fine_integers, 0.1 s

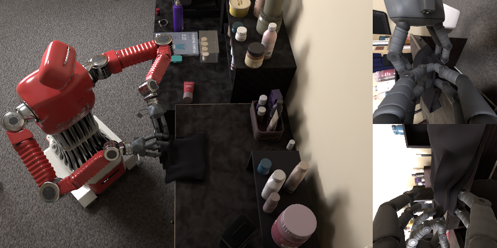R 658 174 36, 57 82 -12, -7 -10 -99, 59, tips 18 -37 147, 18 38 147, -18 37 146, -18 -37 147. L 615 204 32, 79 -39 -47, -41 21 -89, 0, tips 19 3 147, 18 -6 148, -18 -9 148, -18 6 148. Camera 1248 -284 1300, -39 40 -83, 72 70 0
65777,17391,3621,-16315,5084,-4544,5901,1848,-3744,14690,1842,3757,14651,-1842,3741,14645,-1842,-3730,14654,61546,20421,3156,-12084,19598,-11797,0,1875,273,14666,1842,-634,14785,-1842,-915,14839,-1842,593,14797

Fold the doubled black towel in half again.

65774,17395,3626,-16314,5083,-4545,5856,1848,-3741,14695,1842,3729,14703,-1842,3721,14699,-1842,-3807,14707,61457,19888,2722,-12021,19516,-11901,0,1866,-2250,13039,1842,3133,12117,-1842,3051,12195,-1842,-3220,12062
